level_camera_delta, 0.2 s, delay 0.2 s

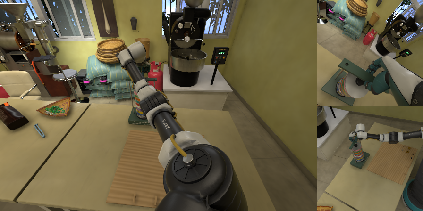R -108 395 766, 1 100 0, 6 0 100, 22, tips 14 27 124, 24 64 125, 7 64 126, -10 43 56, -22 41 51. Base. Head -62 38. Camera 748, 0 63 78, 100 0 0

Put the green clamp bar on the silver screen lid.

R500508499500500500485t504527490i498487495m499486493r500499500l501500500 B500500500 E501500
